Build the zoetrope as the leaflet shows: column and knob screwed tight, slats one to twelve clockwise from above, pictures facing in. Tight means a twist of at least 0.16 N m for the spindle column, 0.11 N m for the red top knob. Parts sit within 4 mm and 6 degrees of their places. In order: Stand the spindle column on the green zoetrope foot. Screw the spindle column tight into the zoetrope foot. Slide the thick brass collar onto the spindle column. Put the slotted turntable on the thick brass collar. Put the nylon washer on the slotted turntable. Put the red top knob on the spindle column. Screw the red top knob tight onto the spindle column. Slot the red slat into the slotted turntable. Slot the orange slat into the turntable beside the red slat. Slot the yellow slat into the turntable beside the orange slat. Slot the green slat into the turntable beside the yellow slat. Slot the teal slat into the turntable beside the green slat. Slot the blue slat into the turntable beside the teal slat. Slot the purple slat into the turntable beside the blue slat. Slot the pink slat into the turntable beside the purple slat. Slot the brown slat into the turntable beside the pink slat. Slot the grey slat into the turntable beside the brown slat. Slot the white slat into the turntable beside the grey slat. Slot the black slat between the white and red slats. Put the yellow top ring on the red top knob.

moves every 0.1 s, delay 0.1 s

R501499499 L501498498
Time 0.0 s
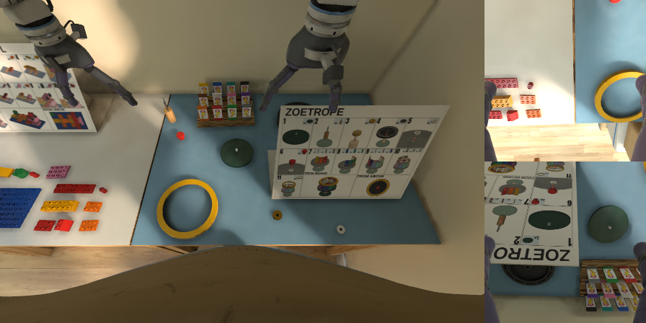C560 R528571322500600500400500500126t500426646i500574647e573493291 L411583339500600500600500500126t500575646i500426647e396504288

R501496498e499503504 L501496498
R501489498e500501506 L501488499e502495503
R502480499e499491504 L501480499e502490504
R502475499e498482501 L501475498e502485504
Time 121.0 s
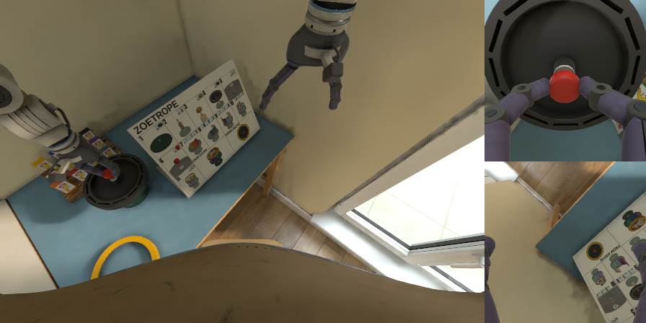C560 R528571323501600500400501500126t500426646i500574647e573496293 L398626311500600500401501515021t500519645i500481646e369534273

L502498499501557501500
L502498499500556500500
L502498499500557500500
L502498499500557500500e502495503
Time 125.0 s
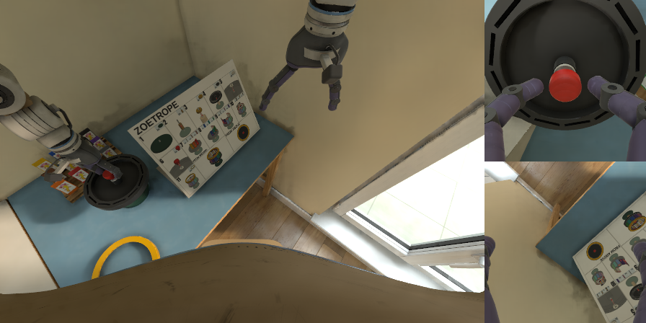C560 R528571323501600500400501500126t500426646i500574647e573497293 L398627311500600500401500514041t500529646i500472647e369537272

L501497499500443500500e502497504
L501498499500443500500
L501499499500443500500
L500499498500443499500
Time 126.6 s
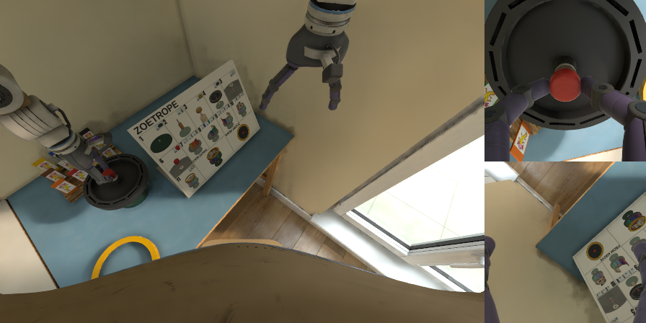C560 R528571323501600500400501500126t500426646i500574647e573496293 L398627311501600501551500414023t500520646i500480646e368537272

L502498499500546500500i500545470
L502498499500556500500t500467482i500545470
L502498499500556500500i500546470
L502498499500558500500e502495505
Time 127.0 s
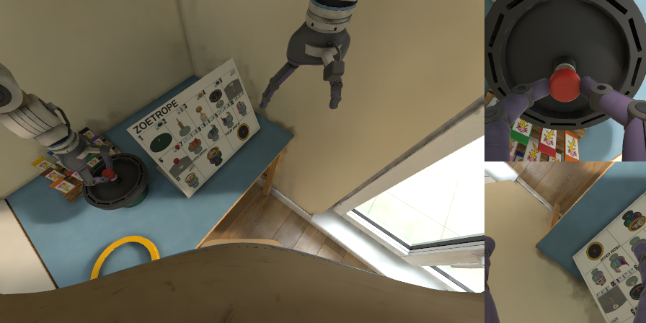C560 R528570323501600500400501500126t500426646i500574647e573496293 L398626311501600500489500401021t500519645i500481646e369535272

L502498499500558500500
L502498499500558500500
L502498499500557500500
L502498498500558500500e503496503
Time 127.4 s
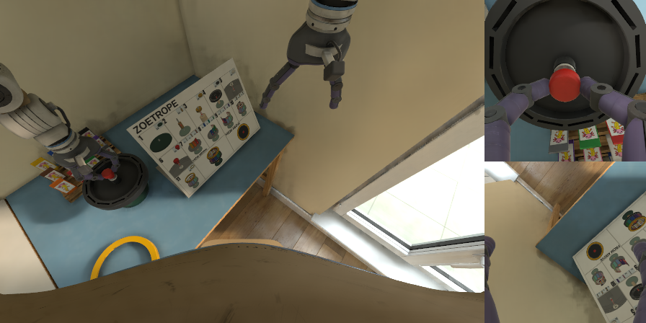C560 R528570323501600500400501500126t500426646i500574647e573496293 L398626311501600500420500440021t500519645i500481646e369533273

L501498498500558500500
L501498498500556501500
L501498498500558501500
L501498498500557500500e502494503
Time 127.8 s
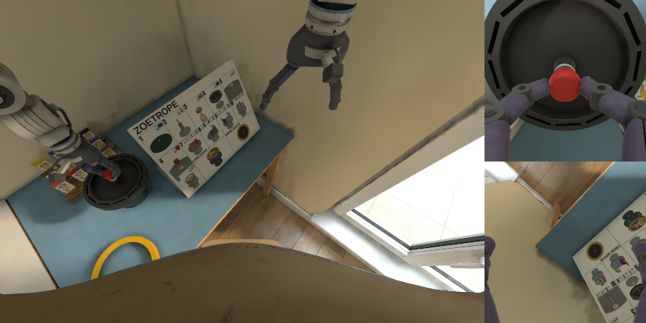C560 R528571323501600500400501500126t500426646i500574647e573496293 L398627311500600499402500520021t500519645i500481646e369533273

L501498498500556500500
L501498498500557500500
L500498498500557500500
L500498499500558500500
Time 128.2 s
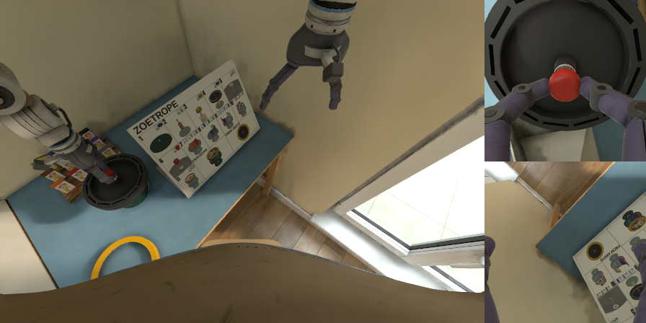C560 R528571323501600500400501500126t500426646i500574647e573496293 L399626311500600499449501586021t500519645i500481646e370531274

L501498499501556501500e502494503
L500498499501557501500
L500498499500556500500e500501501
L500498500500557500500
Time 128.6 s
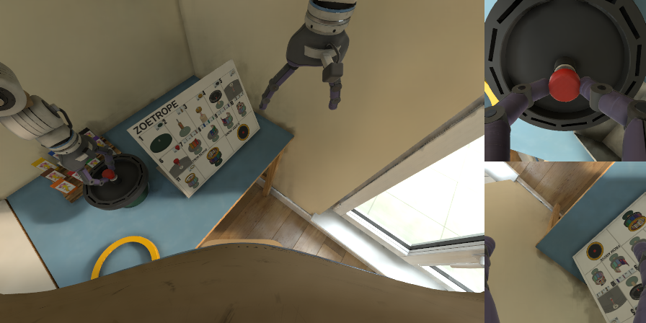C560 R528571323501600500400501500126t500426646i500574647e573496293 L399627311500600500529500596021t500519645i500481646e370529274

L500498500500557500500
L500498500501557500500
L500498500501558500500
L500498500501558500500
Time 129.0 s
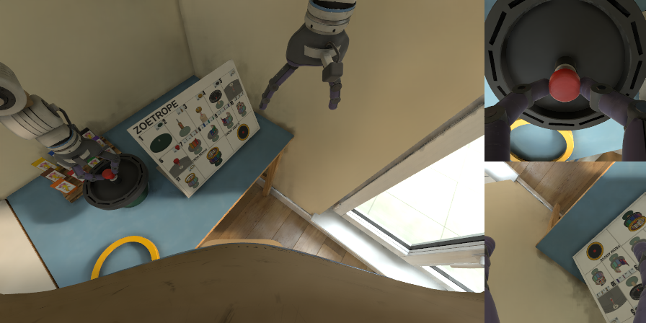C560 R528571323501600500400501500126t500426646i500574647e572496293 L398627311500600500590500544021t500519645i500481646e370529275

L500498500500558500500t500476489i500535482
L501498500500557500500t500493498i500511497
L501498500501551500500t500501500i500499500
L501498500501531500500t500503500i500497500
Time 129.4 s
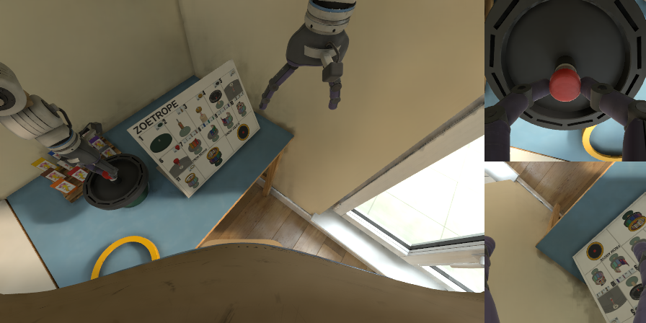C560 R528571323501600500400501500126t500426646i500574647e572496293 L398626311500600500593500463023t500520646i500480646e371528275

L501499499500511500500t500505500i500495500
L502499499t500508500i500492500
Li500494500
Lt500503500
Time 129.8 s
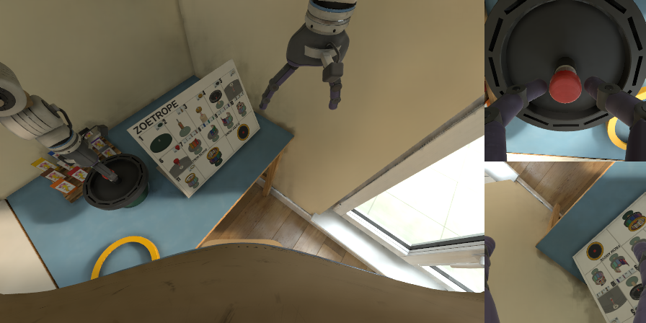C560 R528571323501600500400501500126t500426646i500574647e573496293 L398627311500600500585500447037t500528646i500474646e371528275

L500498498500489500500
L500498499500468500500
L501498499500451500500
L501498499500445500500
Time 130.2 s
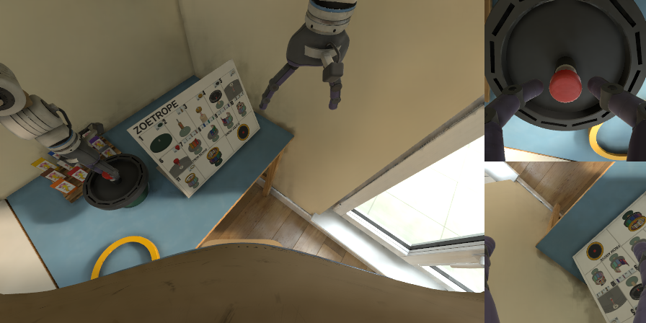C560 R528571323501600500400501500126t500426646i500574647e573496293 L398626311500600500599500484041t500529646i500472646e370529274

L501498499500444500500
L501498499500444500500
L501499499500443501500e500502502
L501499499500443501500
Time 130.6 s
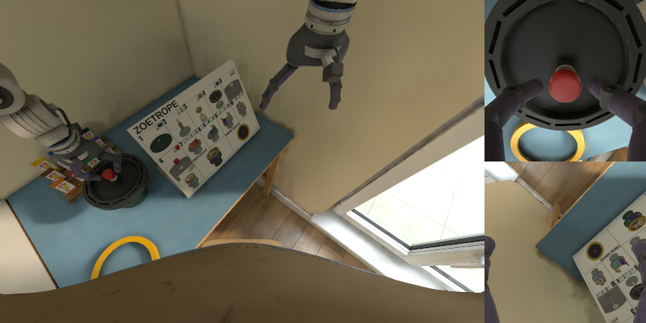C560 R528571323501600500400501500126t500426646i500574647e573496293 L398626311500600500585500553041t500529646i500472646e370531273

L502498500500445500500
L502498499500443500500
L501498499500443500500
L501498499500444500500e500503501
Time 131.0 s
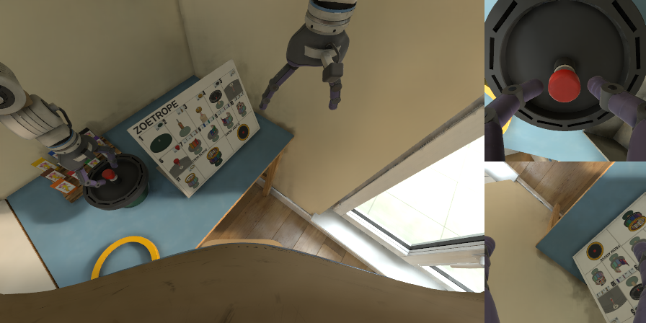C560 R528571323501600500400501500126t500426646i500574647e573496293 L399627311500600500520500598041t500529646i500472646e369532273

L501498499500443501500
L501498499500444501500
L501499498500444500500
L501499499500443500500e501502502
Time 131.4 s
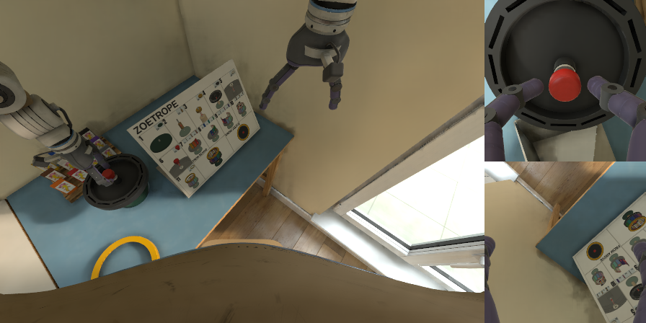C560 R528571323501600500400501500126t500426646i500574647e573496293 L399626311500600500442500582041t500529646i500472646e369534273

L501499499500443500500t500496500i500505500
L501498499500445500500
L501498498500453500500t500496500
L501498499500476500500t500496500i500504500
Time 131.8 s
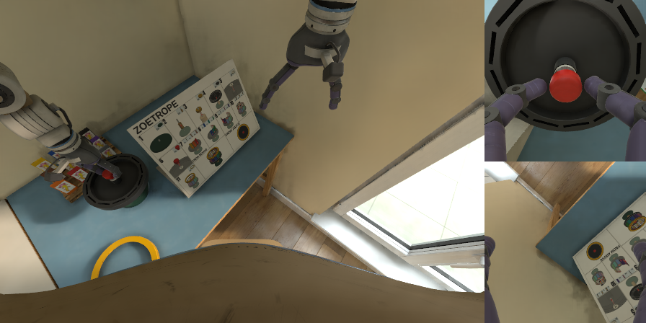C560 R528571323501600500400501500126t500426646i500574647e573496293 L398626311500600499401500514033t500526646i500476646e369535273

L501498499500493500500t500496500i500504500
L501498499t500496500i500504500
Lt500496500i500504500
L501498499500508500500t500496499i500506498
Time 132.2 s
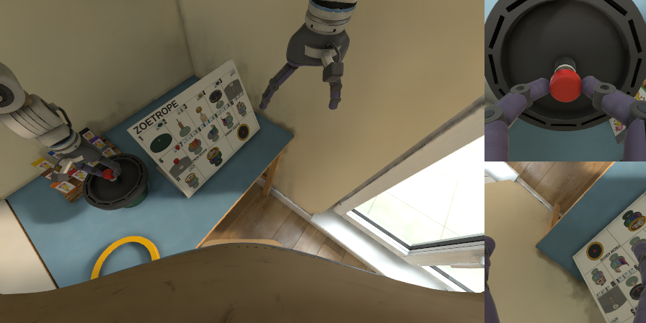C560 R528571323501600500400501500126t500426646i500574647e573496293 L398626311500600499400500501026t500522646i500479647e369536273

L501499499500525500500t500483493i500525489
L501499499500539500500t500472486i500540477e502497503
L501498499501545500500t500467482i500545471
L501498499501545500500t500468483
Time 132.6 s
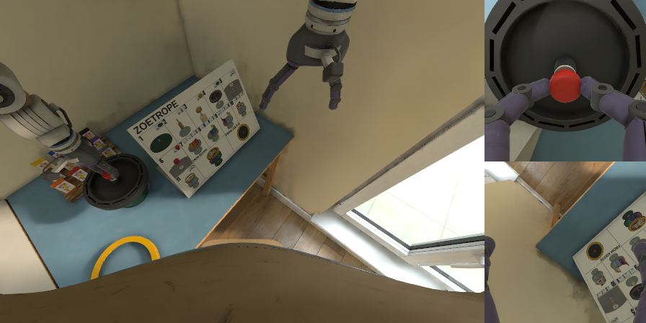C560 R528571323501600500400501500126t500426646i500574647e573496293 L398627311500600499408500539022t500520645i500481646e369535273

L501498499500544500500i500545471
L501498499500545501500e503495504
L501498499500544501500
L501498499500543500500
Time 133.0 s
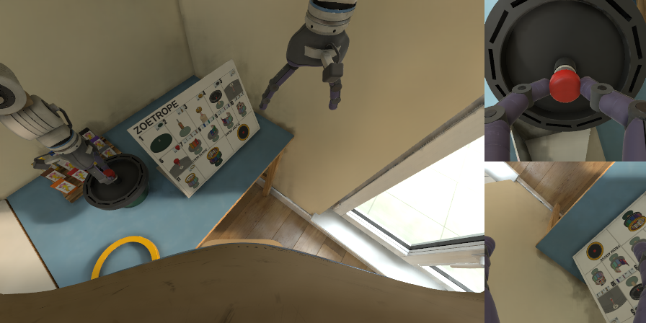C560 R528571323501600500400501500126t500426646i500574647e573496293 L399627311500600500451500587021t500519645i500481646e369534273

L501498499500539500500
L501498499501535500500
L501498499501531500500
L501498499500526500500
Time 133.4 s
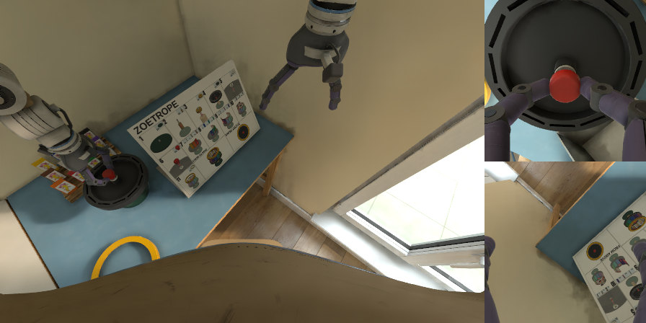C560 R528571323501600500400501500126t500426646i500574647e573496293 L399627311500600500504500600021t500519645i500481646e369533273

L501498499500522500500
L501498500500519500500
L501498500501517500500e501496502
L501498499501515500500
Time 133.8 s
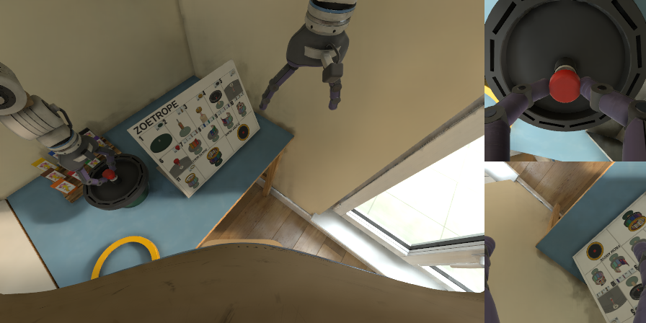C560 R528571323501600500400501500126t500426646i500574647e573496293 L398627311500600500535500594021t500519645i500481646e369533273

L501498499500514500500
L501498499500514500500
L501498499500514500500
L501498499500514500500
